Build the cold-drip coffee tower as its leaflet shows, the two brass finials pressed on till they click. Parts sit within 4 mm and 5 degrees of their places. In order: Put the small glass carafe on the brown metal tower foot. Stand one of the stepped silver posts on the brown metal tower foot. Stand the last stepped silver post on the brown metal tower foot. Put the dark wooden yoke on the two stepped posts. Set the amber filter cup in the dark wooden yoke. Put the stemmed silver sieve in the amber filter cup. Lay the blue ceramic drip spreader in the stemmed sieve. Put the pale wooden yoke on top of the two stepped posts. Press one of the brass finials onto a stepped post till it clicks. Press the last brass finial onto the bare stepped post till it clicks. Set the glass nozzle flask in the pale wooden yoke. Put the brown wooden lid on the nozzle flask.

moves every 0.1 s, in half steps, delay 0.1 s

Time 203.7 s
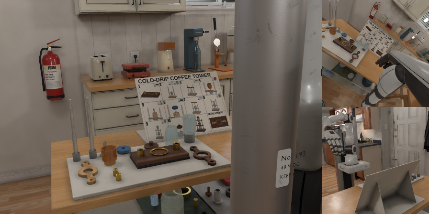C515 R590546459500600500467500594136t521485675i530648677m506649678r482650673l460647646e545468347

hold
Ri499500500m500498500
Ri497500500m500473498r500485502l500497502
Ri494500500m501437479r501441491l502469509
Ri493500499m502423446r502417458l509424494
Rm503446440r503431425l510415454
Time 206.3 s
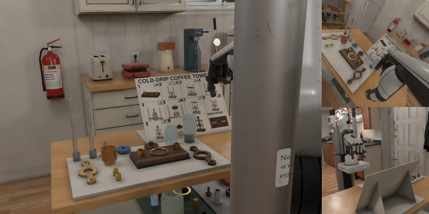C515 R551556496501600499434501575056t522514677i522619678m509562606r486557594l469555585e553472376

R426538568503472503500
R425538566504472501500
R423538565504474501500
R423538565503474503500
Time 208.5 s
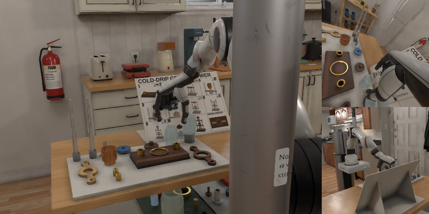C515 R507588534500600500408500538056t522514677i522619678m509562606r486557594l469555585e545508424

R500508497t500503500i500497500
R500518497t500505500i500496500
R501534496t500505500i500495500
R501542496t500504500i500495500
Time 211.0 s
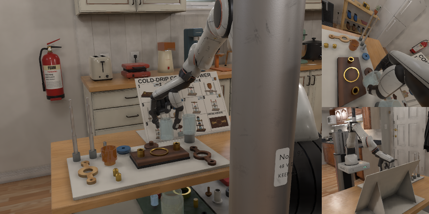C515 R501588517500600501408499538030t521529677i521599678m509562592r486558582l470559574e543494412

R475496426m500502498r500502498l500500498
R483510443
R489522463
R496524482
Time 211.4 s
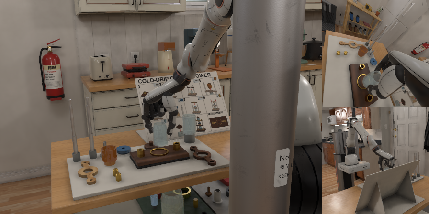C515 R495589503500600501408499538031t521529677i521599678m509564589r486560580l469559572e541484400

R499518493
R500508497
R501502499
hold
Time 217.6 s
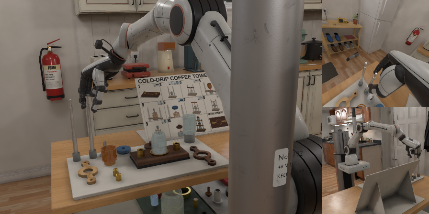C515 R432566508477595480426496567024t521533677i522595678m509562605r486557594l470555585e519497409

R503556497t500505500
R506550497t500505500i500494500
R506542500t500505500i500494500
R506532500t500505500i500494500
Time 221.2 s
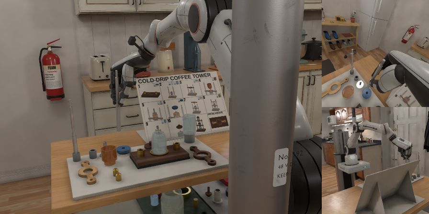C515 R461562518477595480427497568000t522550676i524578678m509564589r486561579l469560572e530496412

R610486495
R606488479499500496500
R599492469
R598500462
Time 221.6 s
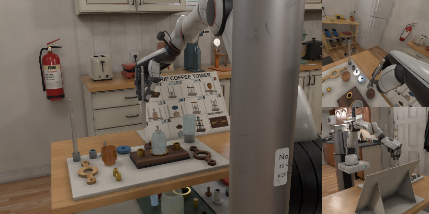C515 R484560518479595479426498568000t522550676i524577678m509564589r486561579l469560572e540492410

R594510461497498497500
R582524466496498496500
R565534475
R544542482
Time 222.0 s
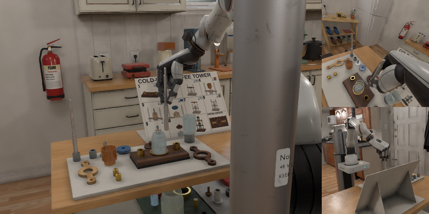C515 R504562511480596479427499568000t522550676i524577678m509564589r486561579l469560572e547486403

R526542486
R509532492
R503520497
R501508499
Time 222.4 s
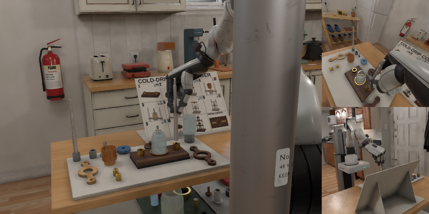C515 R511571508480596478426500567000t522550676i524577678m509564589r486561579l469560572e549486403

hold
hold
R500498497
hold
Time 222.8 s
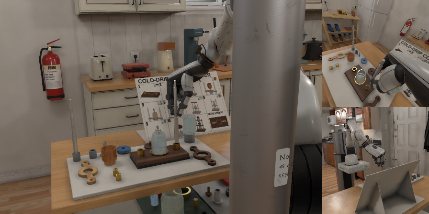C515 R511572508481596478426501567000t522550676i524577678m509564589r486561579l469560572e549486403

hold
R499498496
hold
hold
hold
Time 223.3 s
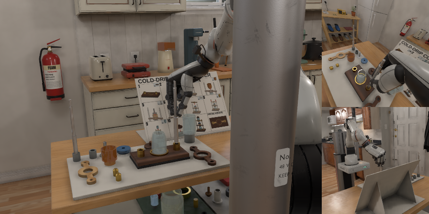C515 R511573508481596478426501567000t522550676i524577678m509564589r486561579l469560572e549486403

R500500500
Rt502510497
R499502501
R499502501
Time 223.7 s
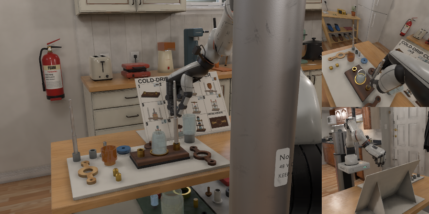C515 R511573508481596478426501567000t522550676i524577678m509564589r486561579l469560572e549486403

R500504500
R500504500
R501504499
R500502497
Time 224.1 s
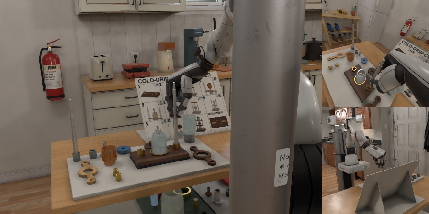C515 R510574509481596478426501567000t522550676i524577678m509564589r486561579l469560572e549487404

hold
R501500499
R501498499
hold
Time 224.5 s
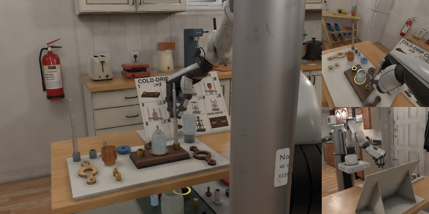C515 R511575509481596478426501567000t522550676i524577678m509564589r486561579l469560572e549487404

hold
hold
R500502497
R501504496
R503510497
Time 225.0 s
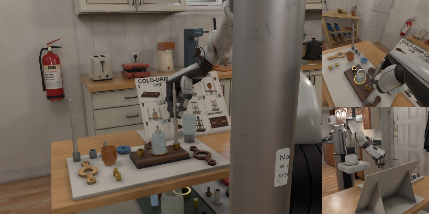C515 R511575509481596478426501567000t522550676i524577678m509564589r486561579l469560572e549487404

R503514497
R500516497
R499516499
R499512499
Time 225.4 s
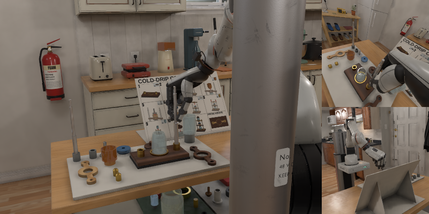C515 R511578508481596478426501567000t522550676i524577678m509564589r486561579l469560572e549487405

R499508499
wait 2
Rt502508498i501492498
R503500497t500503499i500497499
R503498497t500499500i500501500
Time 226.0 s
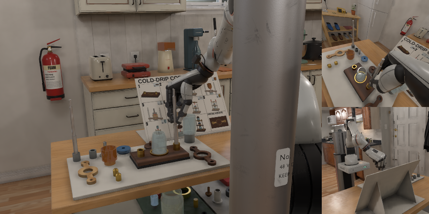C515 R510580509481596478426501567000t522550676i524578678m509564589r486561579l469560572e549488405

R501496499t500499500
R500490497t500498500i500502500
R500480497t500498500i500502500
R500462500t500494500i499508500m500499502r500499502l500499502
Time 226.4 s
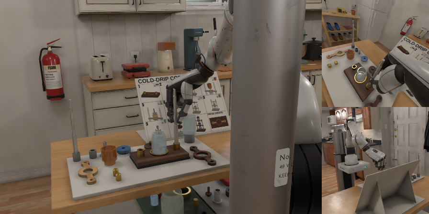C515 R511579508481596478426501567003t522547677i524579679m509564589r486561579l469560572e549488405

R499448501t500490500i498514500m500500503l500500504
R490428499500502500500t500486500i498517500m500498509r500497508l500498505
R477414494t500483500i499518500m500499506r500498505l501497508
R462406496501502501500t500486500i499515500m500499510r500496506l501498505
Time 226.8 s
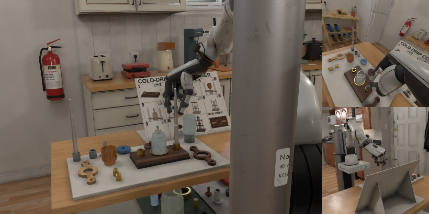C515 R510569509481596478427501568020t522537677i522593678m509563593r486559583l468559576e548486403

R448410496t500493500m500499508r500497505
R435416494500504500500t500499500r500498504l501500502
R422430490501504501500m499500503r500500503
R412442488500504503500r500501502l500500502
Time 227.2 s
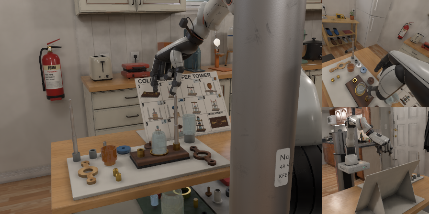C515 R499550508480596479428500569039t522525677i521608678m509561604r486555590l469557581e545483399

R404450491500504503500r500501502l500499502
R400462492501504501500r500501502
R400468490503504503500
R402472490501506504500
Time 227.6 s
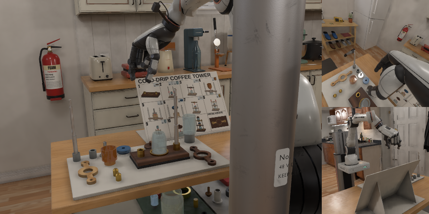C515 R478539507479596480430500572038t522526677i521608678m508562605r486556593l469556584e538483398

R404478491501506504500
R401486494503504503500
R400492498503504503500
R397496498501506504500
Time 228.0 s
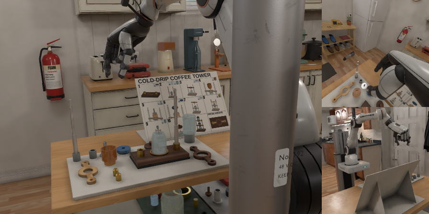C515 R456534505477595481433498574038t522526677i521608678m508562605r486557594l469556584e531485398

R397500495503506503500
R397506492503504503500
R400516490
R418536494503502503500
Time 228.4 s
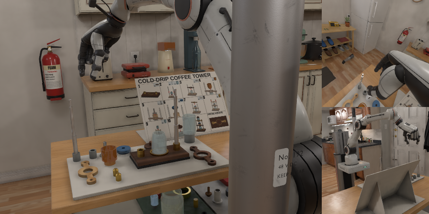C515 R433535504475595482435498576038t522526677i521608678m508562605r486557594l469556584e521491402

R441548497
R467550498501502504500
R489546500
R500532500
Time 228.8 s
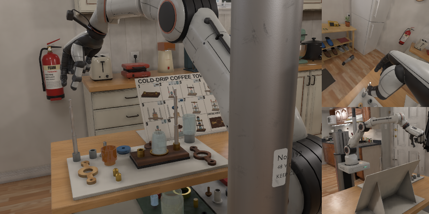C515 R418544503475595483436497577038t522526677i521608679m508562605r486557594l469556584e514495404

R503520500
hold
hold
hold
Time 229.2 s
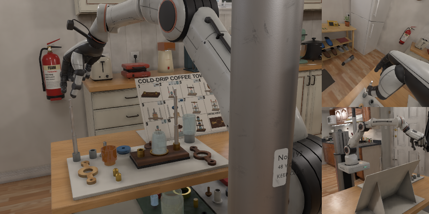C515 R418549504474595483436496577038t522526677i521608679m508562605r486557594l469556584e514495404

hold
hold
hold
R506498500
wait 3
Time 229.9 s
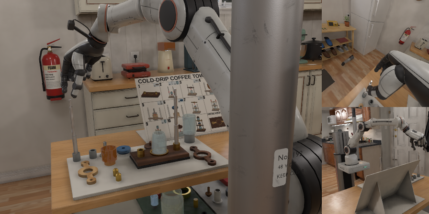C515 R418549504474595483436496577038t522526677i521608679m508562605r486557594l469556584e514495404

R504508499t500505500i500493499
R506520497
R506540497t500505500i500494500
R503554497t500504500i500496500
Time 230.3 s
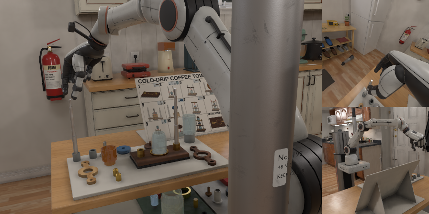C515 R418552504474595483436496577032t522529677i521603678m508562605r486557594l469556584e515494404

R501568499t500504500i500496500
R500576497t500504500i500495500
R501578499t500504500i500495500
R501576499t500504500i500495500
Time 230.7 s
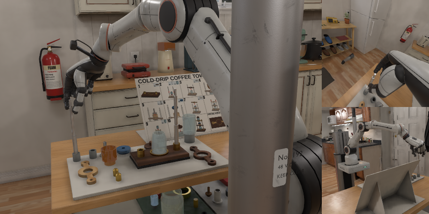C515 R418566504474595483436496577025t522534677i522599678m508562605r486557594l469556584e514495404

R503566497t499504500i499495500
R503556497t499504500i499495500
R503538497t500504500i500495500
R503520497t500504500i500494500
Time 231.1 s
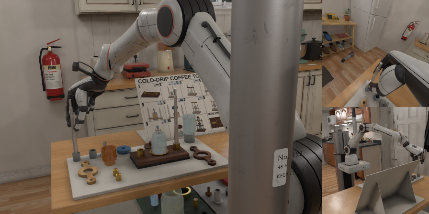C515 R418582503474595483436496577018t521539677i521594678m508562605r486557594l469556584e513498406

R504508499t500504500i500494500
Rt500504500i500494500
Rt500504500i501494500
Rt500504500i501494500
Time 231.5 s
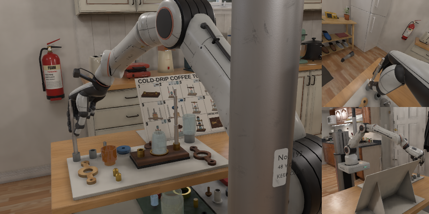C515 R418585503474595483436496577009t521544677i522587679m508562605r486557594l469556584e513498407

Rt500505500i501494500
Rt500505500i500494500
Rt500505500i500494500
Rt500501500i500497499
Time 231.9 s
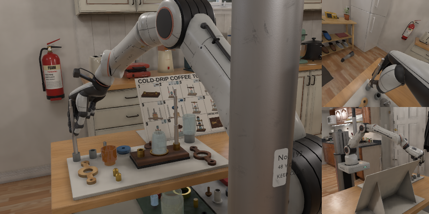C515 R418585503474595483436496577001t521549677i523580679m508562605r486557594l469556584e513498407

R503494497t500505498i501494497m500500499r500501499l501500499
R503490497t501509497i502491496m501500495r500500496l501501496
R504480499t501511496i502490496
R504472499t501510497m500500495r500500496l501501496
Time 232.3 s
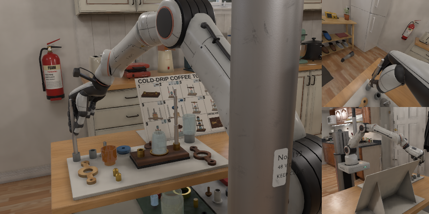C515 R418584503474595483436496577000t521549677i523578678m509562603r486557592l470556583e513498406

R504466499t501510497i501490497m500500496r500500496l501501497
R503464497m500500496r500500496l501501497
R501468499m500500496r499501496l500501497
R501476499m500500496r499501496l500500497
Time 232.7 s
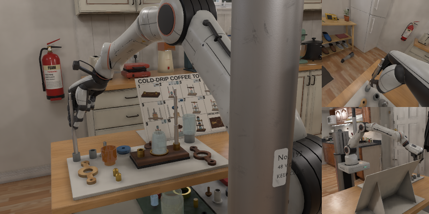C515 R419578503473595484436496577000t521550676i523578678m509562597r487557587l470557578e514496405

R501486499m500500496r500501496l500501497
Rm500500496r500501496l500501497
Rm500501496l500501497
Rr499502498
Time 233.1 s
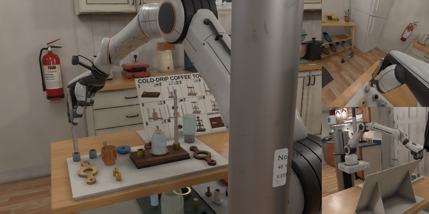C515 R419575503474595484436496577000t521550676i523578678m509562592r486558582l470559574e514496405

R501496499
R501488499
R504480499m500501499r500502499
R517470497500502500500
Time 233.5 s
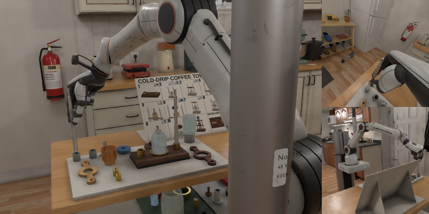C515 R418574503474595483436496577000t521550676i523578678m509563590r486559580l469559572e514496405

R535464496500504500500
R559464492500508500500
R579470486500512500500
R599478484500518500500
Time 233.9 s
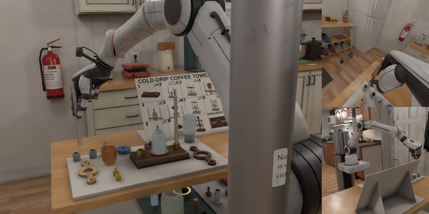C515 R425568502473595484439496579000t521550676i523578678m509565589r486561579l469559572e518490401

R610482484500522500500
R615486488500524500500
R616490489499526499500
R613494486499526499500
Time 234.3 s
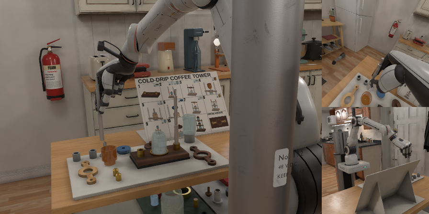C515 R448564500469595490453494588000t521550676i523578678m509565589r486561579l469559572e529479389

R608498486499524499500
R596504486497520497500
R582514489497514497500
R561524490500508497500
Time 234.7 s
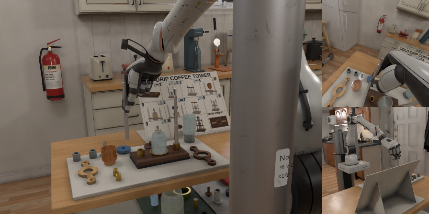C515 R470564497467594495470494595000t521550676i523578678m509565589r486561579l469559572e538473378

R541530493
R518528496
R506520500499500499500
R501510499
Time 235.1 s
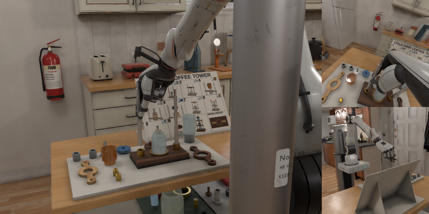C515 R479570496468595497473494596000t521550676i523578678m509565589r486561579l469559572e540472376

hold
hold
hold
hold
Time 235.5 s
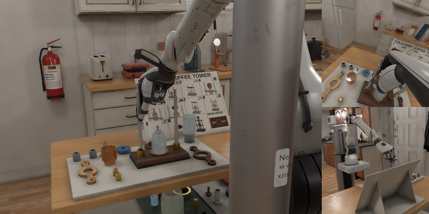C515 R480571496468595496473495596000t521550676i523578678m509565589r486561579l469559572e540473377

hold
R500498497
hold
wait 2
R501500499
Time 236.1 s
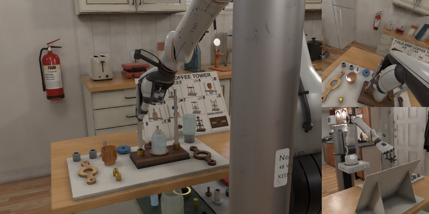C515 R479571496468595496473495596000t521550676i523578678m509565589r486561579l469559572e540473377

R500504497
R500506497
R500504497
R500502497
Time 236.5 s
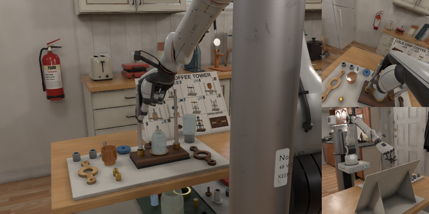C515 R479572496468595496473495596000t521550676i523578678m509565589r486561579l469559572e540473377

R503504497
R503504497
R501504499
hold
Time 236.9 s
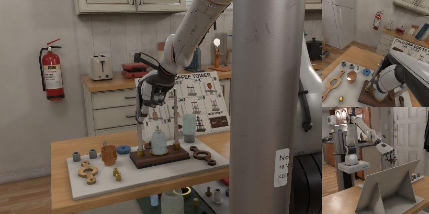C515 R479574496468595496473495596000t521550676i523578678m509565589r486561579l469559572e539473377

hold
hold
R503500497
R503504497
R501510499
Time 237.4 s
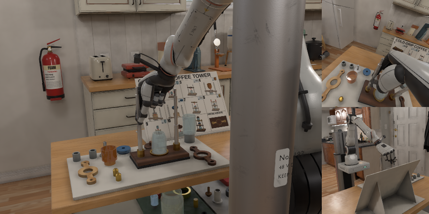C515 R479574496468595496473495596000t521550676i523578678m509565589r486561579l469559572e539473378

R501514499
R501514499
R503514497
R503510497
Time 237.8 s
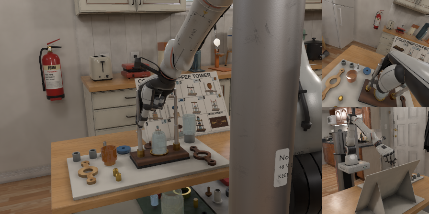C515 R479577496468595496473495596000t521550676i523578678m509565589r486561579l469559572e539474379

R501506499
hold
hold
hold
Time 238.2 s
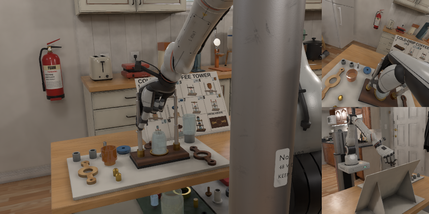C515 R479579496468595496473495596000t521550676i523578678m509565589r486561579l469559572e539474380

Rt502508498i501495498
Rt501493502i499514503m500499502r499500500
Rt500471504i497537504m500497505r500499502l501499502
Rt498454503i496557500m500498511r500498505l501499504
Rt500446497i499547497m500497510r500496509l501498509
Rt501463495i502529495m500500510r500498510l501497509
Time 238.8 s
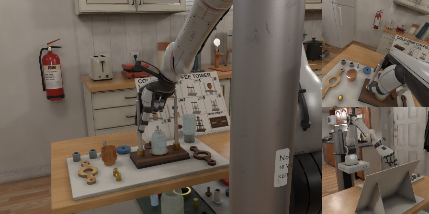C515 R479579496468595496473495596044t521523680i520615682m509562595r486559582l469558574e539474380

Ri502516496
Rt500492498r500501505l500499503
Rr500500503l500500502
hold
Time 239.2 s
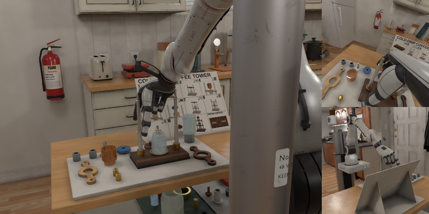C515 R479579496468595496473495596098t522486675i521648676m509562605r486557592l470555583e539474380

hold
hold
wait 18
R503486497t500511502i500488502
R506474494t500517502i500482502
